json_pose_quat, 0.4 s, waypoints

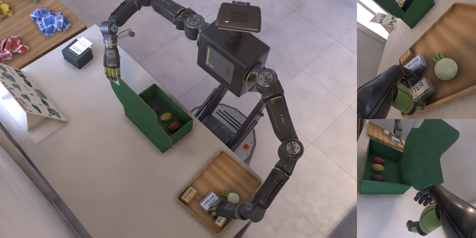R 413 -370 952, 5 6 -100, 62 78 8, 51, tips 15 14 124, 21 80 125, 4 80 125, -13 81 122, -28 82 110. L 518 448 807, 17 4 -99, -19 98 0, 43, tips 15 -19 124, 21 -77 126, 4 -77 125, -13 -78 122, -28 -80 109. Base. Camera 1019 652 2506, -36 -35 -87, -72 70 1
{"right": {"position": [0.413, -0.370, 0.952], "rotation": [0.015, 0.331, 0.943, 0.039], "gripper": 0.051, "thumb": [0.015, 0.014, 0.124], "index": [0.021, 0.080, 0.125], "middle": [0.004, 0.080, 0.125], "ring": [-0.013, 0.081, 0.122], "little": [-0.028, 0.082, 0.110]}, "left": {"position": [0.518, 0.448, 0.807], "rotation": [0.085, -0.095, 0.992, 0.010], "gripper": 0.043, "thumb": [0.015, -0.019, 0.124], "index": [0.021, -0.077, 0.126], "middle": [0.004, -0.077, 0.125], "ring": [-0.013, -0.078, 0.122], "little": [-0.028, -0.080, 0.109]}, "base": [0.000, 0.000, 0.000]}

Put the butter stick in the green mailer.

{"right": {"position": [0.414, -0.370, 0.952], "rotation": [0.016, 0.331, 0.943, 0.039], "index": [0.021, 0.079, 0.125], "middle": [0.004, 0.079, 0.125]}, "left": {"position": [0.518, 0.449, 0.806], "rotation": [0.086, -0.095, 0.992, 0.009], "gripper": 0.038, "thumb": [0.015, -0.018, 0.124], "index": [0.021, -0.069, 0.125], "middle": [0.004, -0.071, 0.125], "ring": [-0.013, -0.069, 0.122], "little": [-0.028, -0.073, 0.109]}}
